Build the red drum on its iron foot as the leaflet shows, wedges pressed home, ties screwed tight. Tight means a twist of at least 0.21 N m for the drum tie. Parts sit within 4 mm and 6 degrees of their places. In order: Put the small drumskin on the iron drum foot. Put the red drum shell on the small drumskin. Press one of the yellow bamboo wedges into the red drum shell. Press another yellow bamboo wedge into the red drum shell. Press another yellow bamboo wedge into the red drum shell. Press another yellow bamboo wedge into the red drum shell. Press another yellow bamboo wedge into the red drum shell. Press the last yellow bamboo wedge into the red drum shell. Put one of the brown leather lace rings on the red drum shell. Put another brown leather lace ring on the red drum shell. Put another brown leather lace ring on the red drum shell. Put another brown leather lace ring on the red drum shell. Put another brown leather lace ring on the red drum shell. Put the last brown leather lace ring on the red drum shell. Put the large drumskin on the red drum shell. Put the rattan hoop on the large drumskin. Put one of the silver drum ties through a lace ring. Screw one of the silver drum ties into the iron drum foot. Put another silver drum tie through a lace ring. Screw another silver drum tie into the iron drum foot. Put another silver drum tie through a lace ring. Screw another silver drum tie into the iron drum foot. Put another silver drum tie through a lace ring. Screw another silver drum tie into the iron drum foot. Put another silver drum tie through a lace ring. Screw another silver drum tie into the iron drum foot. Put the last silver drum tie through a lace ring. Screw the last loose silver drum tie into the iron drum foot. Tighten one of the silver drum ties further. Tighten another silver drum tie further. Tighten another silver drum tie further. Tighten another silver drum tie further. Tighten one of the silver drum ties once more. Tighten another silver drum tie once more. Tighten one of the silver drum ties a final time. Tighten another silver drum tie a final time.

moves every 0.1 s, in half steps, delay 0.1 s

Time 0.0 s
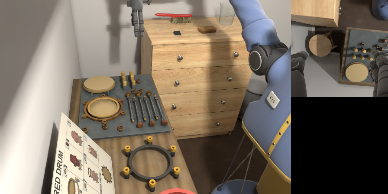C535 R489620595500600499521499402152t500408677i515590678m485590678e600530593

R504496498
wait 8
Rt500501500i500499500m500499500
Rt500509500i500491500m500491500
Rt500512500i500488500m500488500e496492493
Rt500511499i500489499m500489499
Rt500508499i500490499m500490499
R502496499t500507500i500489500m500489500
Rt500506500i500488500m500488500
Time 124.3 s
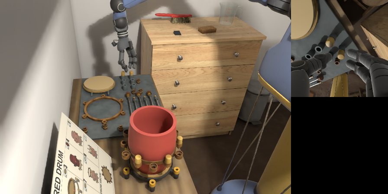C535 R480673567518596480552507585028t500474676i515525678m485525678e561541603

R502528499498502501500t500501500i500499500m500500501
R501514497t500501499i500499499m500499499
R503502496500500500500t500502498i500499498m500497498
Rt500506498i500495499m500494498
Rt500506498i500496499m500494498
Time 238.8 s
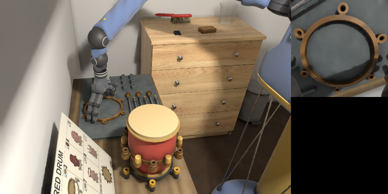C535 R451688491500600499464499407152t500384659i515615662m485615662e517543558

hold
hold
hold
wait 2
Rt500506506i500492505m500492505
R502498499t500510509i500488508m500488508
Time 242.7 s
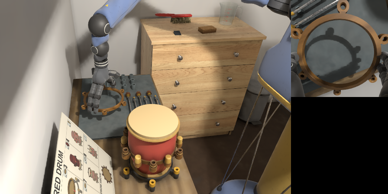C535 R454667486499600499464499407152t500395668i515604669m485604669e520530561

R527402461501502497500
R527402461
R526404459e502456490
R533408454500502500500e503452487
R536412448500504500500
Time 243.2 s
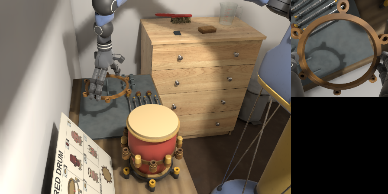C535 R461641476499600499463499407152t500395668i515604669m485604669e522518560

R544426437e495450469
R549438430501502497500e492442457
R556454422501504497500e487454453
R560470415e483476453
R559484414499504498500e477492451
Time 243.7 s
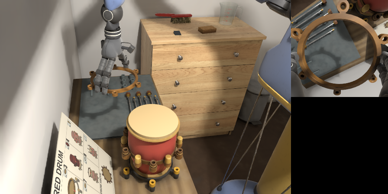C535 R474625458500600499459499409152t500395668i515604669m485604669e519505549

R560492415499504498500e475496447
R562496414500504500500e474498444
R563496412500504500500e473500439
R563498412e475500439
R563498412497504499500e478498435
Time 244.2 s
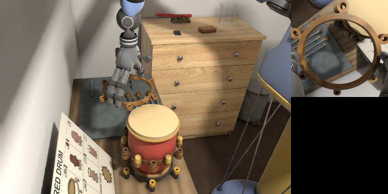C535 R489624435500600500456500410152t500395668i515604669m485604669e512503532

R561498413
R559496414500504500500
R560498415500504500500
R557498419e483502428
R541512443499502498500e487508448
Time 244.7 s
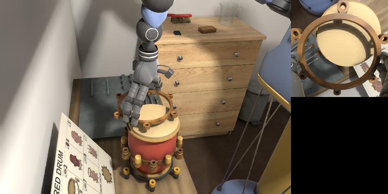C535 R505624411499600500452500412152t500395668i515604669m485604669e507502511

R523522470
R509518491
R504504498
hold
hold
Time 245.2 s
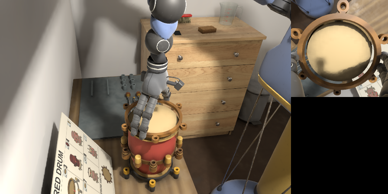C535 R509628406500600499452500412152t500395668i515604669m485604669e505504507

hold
hold
hold
R502498499
hold
hold
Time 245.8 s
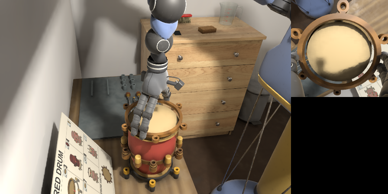C535 R509628406500600499452500412152t500395668i515604669m485604669e505504507

R504506498501500502500
R504512498500500504500
R504514498
R504512498
R504512498
R504510498
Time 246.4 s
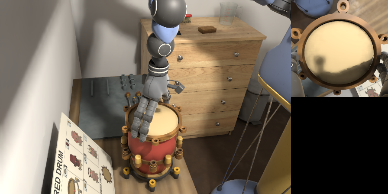C535 R509632406499600499452499412152t500395668i515604669m485604669e504507506

hold
R502500499
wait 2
Rt500507504i500494503m500494503
Rt500502501i500498501m500498501
Rt500499499i500501499m500501499
Rt500498498i500502498m500502498
